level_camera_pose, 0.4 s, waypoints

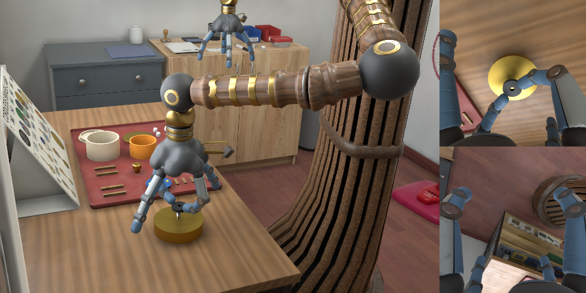R 48 521 2017, 0 100 0, 9 0 -100, 195, tips 0 -110 179, 109 0 179, 0 109 179, -109 0 179. L -70 616 985, 0 100 0, 76 0 -65, 31, tips 0 25 163, 131 0 169, 0 -25 163, -131 0 168. Base. Camera 681, 2 42 91, 100 -4 0
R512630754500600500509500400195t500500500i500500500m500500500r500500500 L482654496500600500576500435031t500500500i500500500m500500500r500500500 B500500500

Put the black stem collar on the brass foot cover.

L482654496500600500576500435016t500498499m500503498
